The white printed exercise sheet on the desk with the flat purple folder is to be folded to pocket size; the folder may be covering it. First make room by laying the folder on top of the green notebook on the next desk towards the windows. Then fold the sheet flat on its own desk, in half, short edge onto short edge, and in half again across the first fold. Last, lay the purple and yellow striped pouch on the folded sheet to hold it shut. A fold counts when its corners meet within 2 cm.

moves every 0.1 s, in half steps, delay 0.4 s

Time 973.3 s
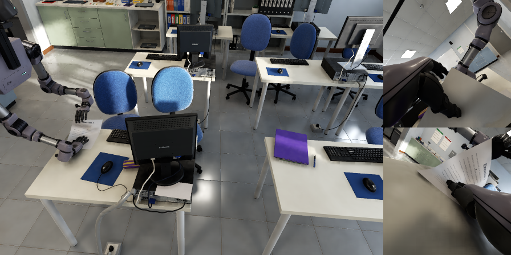C539 R295817568504590542506457590029t555604574i530643597m505654602r480645597l456622586e232736537 L301769594507567426493574567083t515502625i525404626m505404625r485404622l462406607e223734664

L503550542494494499500
R495504497489496504500i499496505 L500538527496496499500
R497486497487492505500i499496505 L499520512
R482480498487492503500i499497504 L498508502
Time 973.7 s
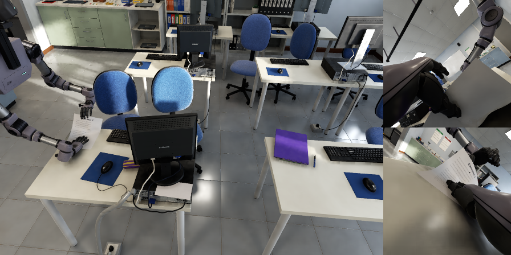C539 R295817568504590543506457590029t555604574i530643597m505653602r480645598l456622586e232736536 L303774608515560421489580559083t515502625i525404626m505404625r485404622l462406607e226730676

R457486500i500501499m500487511
R449502501493498503500i500504496m500492506
R458518503m500496503
R477530501i500502497m500497502
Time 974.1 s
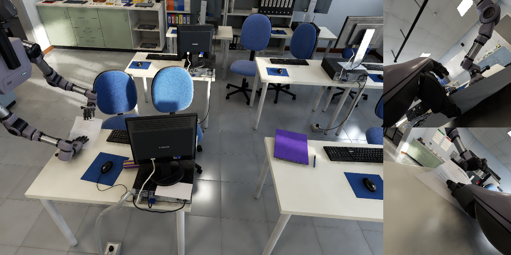C539 R295815568502591541504459591025t555604574i530640601m505649606r480644598l456622586e232736538 L304781615518557420487582556083t515502625i525404626m505404625r485404622l462406607e230730676

R488536499m500496503
R490532498494498501500m500494506
R492522498
hold
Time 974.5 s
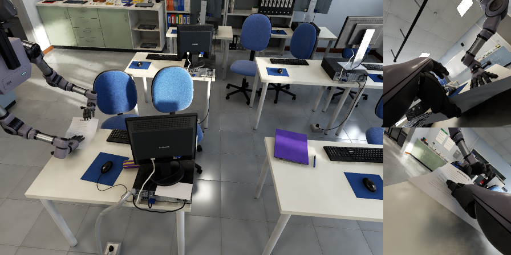C539 R287814568501592539503461592026t555604574i530642598m505647608r480644598l456622586e223737541 L303782614518557420487582556083t515502625i525404626m505404625r485404622l462406607e230730676

Ri500497504m500488513
Rr500497504
Ri499496505m500487514
Rr500496505
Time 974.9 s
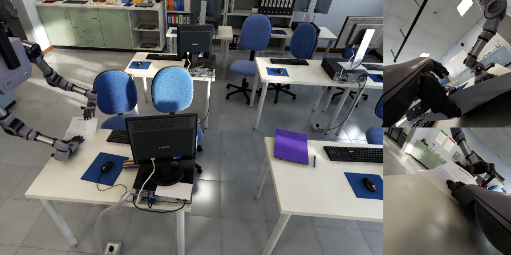C539 R287818568501591540503460591031t555604574i531645594m505656599r480647595l456623585e225737539 L304782614518557420487582556083t515502625i525404626m505404625r485404622l462406607e230730676

Ri499496506m500486515l500499501
Rr501496505
Ri499495506r501495505l500499500
Ri500496504m500487513
Ri499496504 L498490498
Ri499495505m500487513 L497470487500504500500
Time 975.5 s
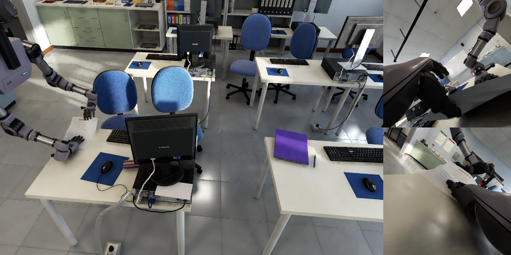C539 R287818568502591541503459591031t555604574i531645595m505655600r480646596l456622585e225737539 L304782614518557420487582556083t515502625i525404626m505404625r485404622l462406607e230730676

Ri499495506m500486514r501495505 L495458476500506500500
Rm500485514 L495458466504508501500
L495464460506508501500
Rm500485515r501495505 L494470454508508502500
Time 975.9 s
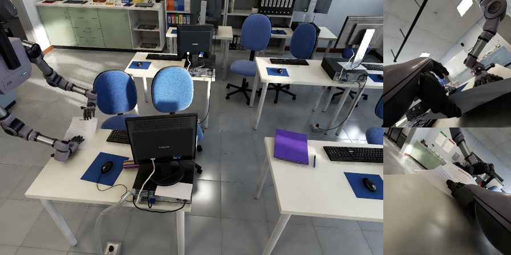C539 R287817568502591542502458591030t555604574i530644596m505655600r480645596l456621585e225737539 L304781614518557420487582556083t515502625i525404626m505404625r485404622l462406607e229730676

Rm500485515r501495506 L493478449510508500500
L492486445510510500500
L494492447510510500500
Rm500484515 L494498445510508502500
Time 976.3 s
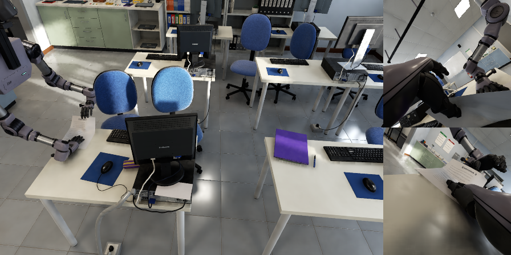C539 R287817569501591542502458591030t555604574i530644596m505654601r480645597l456621585e225737539 L303772607513560421490580559083t515502625i525404626m505404625r485404622l462406607e227730676

L494500455508504502500
L497500477
Rm500484515
Ri499496504m500483515
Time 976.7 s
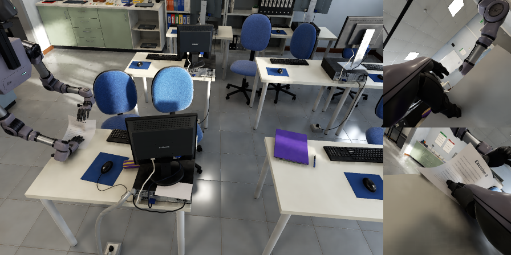C539 R287817568502591542502458591030t555604574i530644596m505654601r480645597l456621585e225737538 L302769596507565425494576565083t515502625i525404626m505404625r485404622l462406607e225734666

hold
Ri499495505
Rr501496505
hold
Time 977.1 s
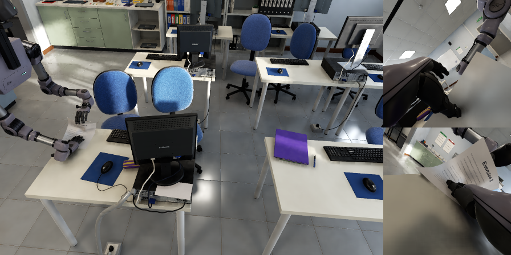C539 R287817568502591542502458591030t555604574i530644597m505654601r480645598l456621585e225737539 L302769590505568427495573568083t515502625i525404626m505404625r485404622l462406607e225736658

hold
Rm500483515r501497504
Rr501496505
Rr501494506 L500506492502498500500
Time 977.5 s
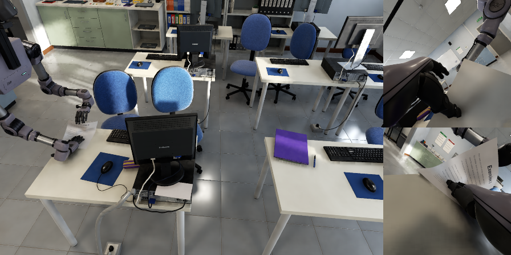C539 R287817569502591542502458591029t555604574i530643597m505654601r480644598l456621585e225737539 L302769590506568427495573568083t515502625i525404626m505404625r485404622l462406607e225736658

R491514496r501492508 L506516473506490499500
R491514496m500483515r501493507 L512526458508484500500
Rm500484515r501496504 L514536456506484501500
Rr500497503 L512540464506486501500
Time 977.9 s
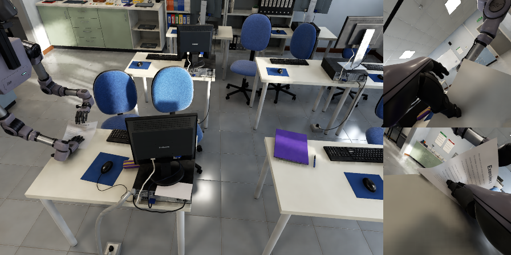C539 R287817569502591542502458591029t555604574i530643597m505654601r480645598l456621585e225737539 L302770590506568427494573568083t515502625i525404626m505404625r485404622l462406607e225736658

Rr500497502 L510540474506488501500
L506530483504492501500
L501516494
hold
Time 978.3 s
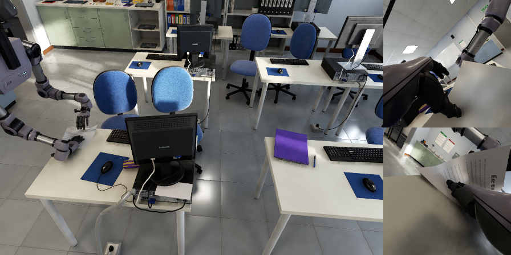C539 R287817569502591541502459591028t555604574i530643597m505653602r480644598l456621585e225737539 L305776582512571431487570570083t515502625i525404626m505404625r485404622l462406607e223737648

Ri499496504m500484515r500498503
hold
hold
hold
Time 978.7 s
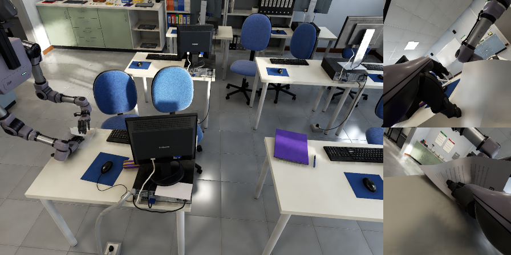C539 R287817569501591541502459591029t555604574i530643597m505653602r480644598l456621585e225737539 L307781579515573433483568571083t515502625i525404626m505404625r485404622l462406607e223738642

Ri499497504
L495494503
L490472516498506498500
L482452533497514497500
L478448550492518498500
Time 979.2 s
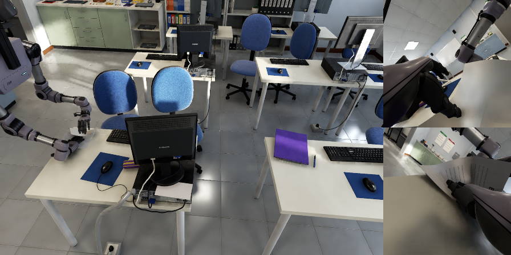C539 R287817569501591541503459591029t555604574i530643597m505654602r480644598l456621585e225737539 L307781579515573433483568571083t515502625i525404626m505404625r485404622l462406607e223738642

L478458563488516499500
L481474574485506501500
Rm500483515 L482492580484498500500
Rr500498502 L484514578484494498500
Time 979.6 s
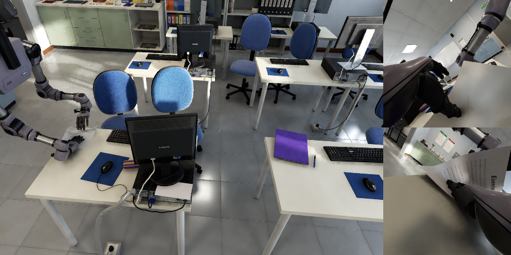C539 R287817568501591541503459591029t555604574i530643597m505654602r480645598l456621585e225737539 L304774584512572431489570571083t515502625i525404626m505404625r485404622l462406607e222737647

L486532579484492498500
L489544573484490498500
L490550561486490499500
Rm500483515 L489558555490492498500
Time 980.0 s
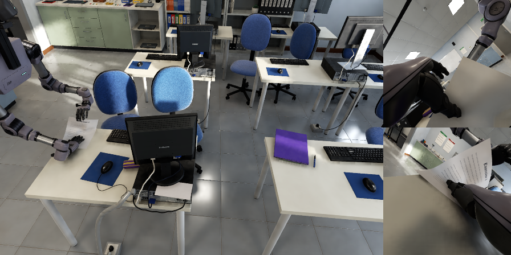C539 R287817569501591541502459591029t555604574i530643597m505654602r480644598l456621585e225737539 L300769599510564424492577564083t515502625i525404626m505404625r485404622l462406607e222733667

L492558543492494498500
L494560534
R493514496 L495556523496500499500
R493506496 L496548516
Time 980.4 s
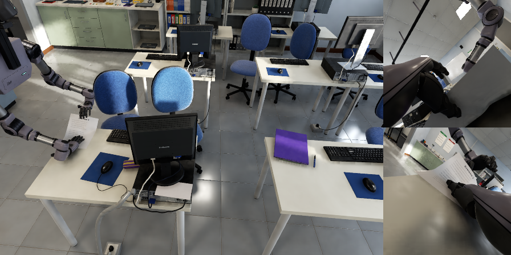C539 R287817569501591541502459591029t555604574i530643597m505653602r480644598l456621585e225737539 L298778613517555418489583554083t515502625i525404626m505404625r485404622l462406607e224728678

R493496496 L496536509
R493480494m500484515 L497520505
R494466492489500502500i500499500r500501499
R497458493i500502497m500490508r500502498
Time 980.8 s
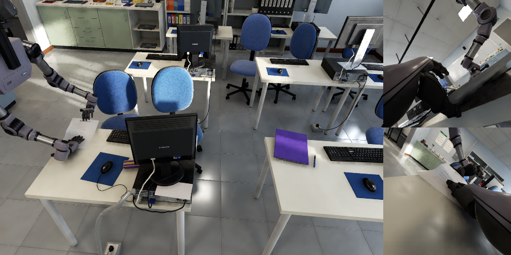C539 R287817569501591541502459591029t555604574i530643597m505653602r480644598l456621585e225737539 L297790620519551416490586550083t515502625i525404626m505404625r485404622l462406607e231730675

R498462498i500503496m500498502
R500476498498500502500m500511490
Rm500514488
Ri500501500m500512489
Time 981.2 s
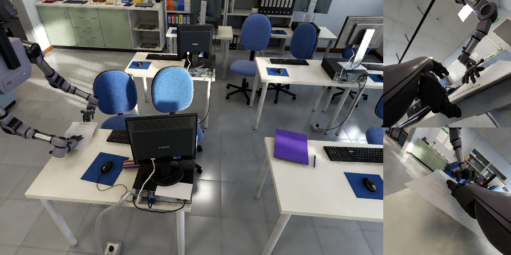C539 R286811567501593537503463593020t555604574i530640600m505639615r480643599l456621585e221737542 L297794621519552416489586551083t515502625i525404626m505404625r485404622l462406607e235731673

Rm500506494
hold
Rm500502497
Rm500502497
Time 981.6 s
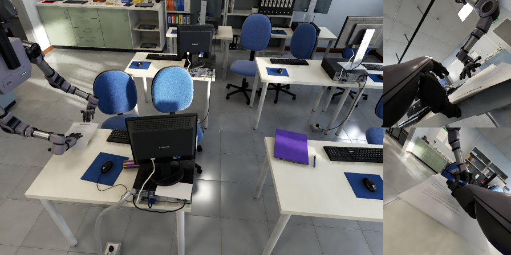C539 R286807567500593536503464593027t555604574i530643597m505650606r480645598l456621585e218737544 L297794621519552417489585551083t515502625i525404626m505404625r485404622l462406607e235731673

hold
Rm500501498
L502500500
hold
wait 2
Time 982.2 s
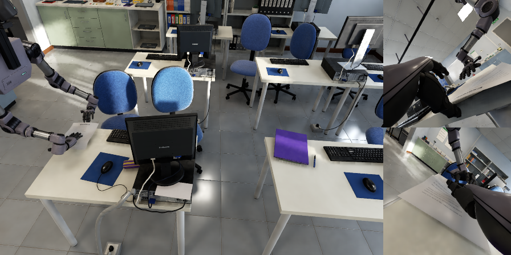C539 R286807567500593536503464593028t555604574i530643597m505652604r480645598l456621585e218737544 L297794621519552417489585551083t515502625i525404626m505404625r485404622l462406607e235731673

R467502501504500499500
R436506504507500497500
R427514504506500499500 L496502499
R442522503506502499500
R471528502
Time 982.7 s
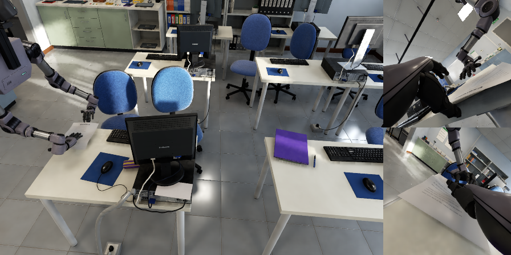C539 R286807567500593536503464593028t555604574i530643597m505651606r480645598l456621585e218737544 L297794621519552417489585551083t515502625i525404626m505404625r485404622l462406607e235731673

R489534502
R498536502
R498534502
R498520500
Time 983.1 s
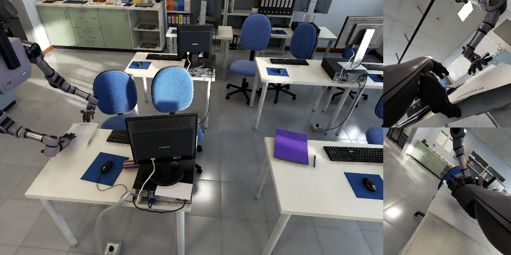C539 R272809568501592540503460592028t555604574i530643597m505651606r480645598l456621585e207737543 L297794621519552417489585551083t515502625i525404626m505404625r485404622l462406607e235731673

R500510500m500501498 L500498500
Rm500501498 L501480496500500502500
Rm500501497 L500458490
Rm500501497r500499501 L498448481
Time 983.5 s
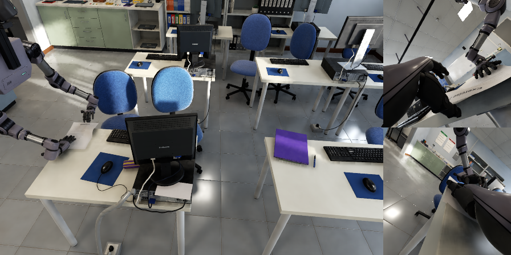C539 R271817568502591541503459591029t555604574i530643597m505653603r480645598l456621585e209737541 L297794621519552417489585551083t515502625i525404626m505404625r485404622l462406607e235731673

Ri500498501m500501497 L498446475502502500500
Rm500501497 L499448469506504501500
Ri500497502m500501496 L498450465506504501500
Rm500502495r500498502 L499454459506506501500
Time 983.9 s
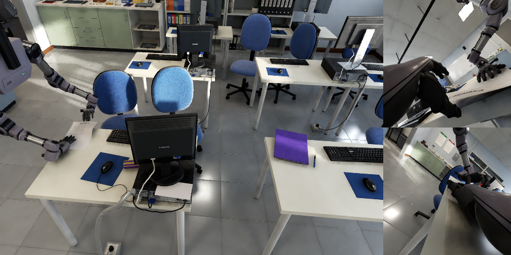C539 R271817568502591542503458591030t555604574i530644596m505655601r480645597l456621585e210738540 L297789620518552417489585551083t515502625i525404626m505404625r485404622l462406607e232730675

R498502500m500502495 L498458454508506502500
Ri500497504m500499501r500498503 L499466452508506502500
Rm500499502 L497474448508506500500
Rm500499503r500497504 L498480444510506500500
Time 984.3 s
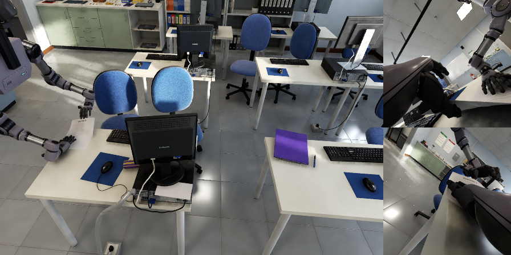C539 R271817568502591542503458591031t555604574i530644595m505656599r480646596l456621585e210738540 L297778614516555418489583554083t515502625i525404626m505404625r485404622l462406607e224728679

Ri500497504m500497505 L497484442510506500500
Ri499497504m500496506 L497492440512506501500
Ri499496505r500497503 L498500444512506503500
Rm500496505r500497503 L500502465
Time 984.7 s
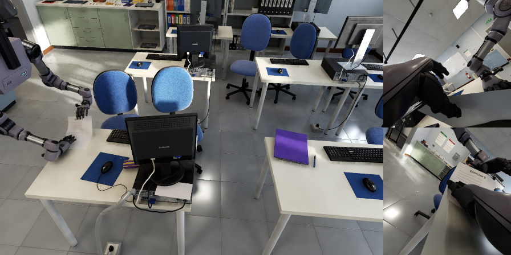C539 R271817568502591541503458591031t555604574i530644595m505656597r480646596l456621585e209738540 L297772605512560421491580559083t515502625i525404626m505404625r485404622l462406607e221730675

L498500489
Rr500497503
Rm500497503
Rm500497503
